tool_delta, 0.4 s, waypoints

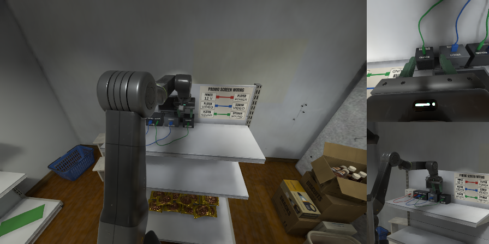R 11 390 709, 4 94 33, -100 0 10, 60. Base. Camera 524, 0 53 85, 100 0 0

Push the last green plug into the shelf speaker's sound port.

R537520441500488500501 B500500500
